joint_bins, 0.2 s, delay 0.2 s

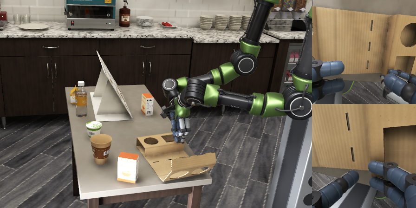R joints 2 3 69 55 -98 64, 408 -97 67, -10 33 -94, 30 -89 -35, 12, tips 0 -15 146, 12 14 146, -12 14 146. L joints -15 -5 99 45 -67 115, 452 24 171, 7 -19 -98, 31 -93 20, 45, tips 0 32 129, 12 -31 131, -12 -30 131. Torso joints 822. Base. Camera 670 1296 811, -9 -92 -38, -100 7 6

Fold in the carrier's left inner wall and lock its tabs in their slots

128 128 128 128 128 128 94 128 128 128 128 128 128 128 128 128 163 123 129 147 105 102 94 128 128 128 128 128 128 128 127 128 128 128 128 128
